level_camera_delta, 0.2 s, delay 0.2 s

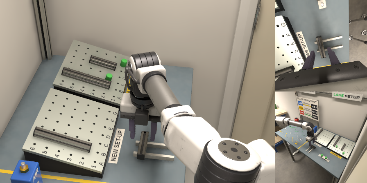R 21 816 790, 0 100 0, 99 0 -15, 42. Camera 882, 1 64 76, 100 -1 0

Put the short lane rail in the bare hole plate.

R500507500500499500500
